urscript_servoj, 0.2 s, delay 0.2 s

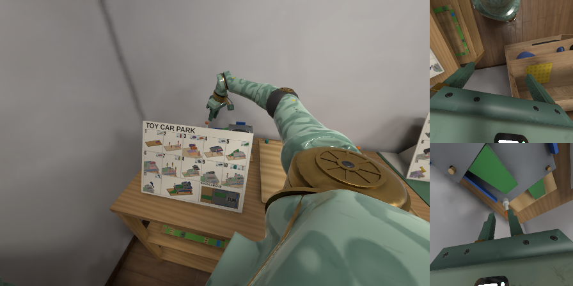R joints 94 69 -83 55 -112 85 142, 562 -625 168, 33 -1 -94, 3 100 0, 27. L joints 124 40 -97 124 143 -105 115, 387 139 263, -1 -1 -100, -1 100 -1, 110. Torso joints 277. Base. Head -54 39. Camera 143 -69 544, 46 -63 -62, -81 -59 0
servoj([1.6460, 1.2056, -1.4491, 0.9519, -1.9610, 1.4780, 2.4769]) # right
rq_move(192) # right
servoj([2.1627, 0.7008, -1.6974, 2.1561, 2.5009, -1.8325, 2.0121]) # left
rq_move(0) # left
set_torso([0.277])
set_base([0.000, 0.000, 0.0000])
set_head([-0.9412, 0.6721])

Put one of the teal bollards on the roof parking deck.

servoj([1.6021, 1.5452, -1.4283, 1.2804, -1.9771, 1.4582, 2.6468]) # right
rq_move(171) # right
servoj([2.1640, 0.7004, -1.6973, 2.1576, 2.5009, -1.8323, 2.0138]) # left
set_base([0.000, 0.000, 0.0003])
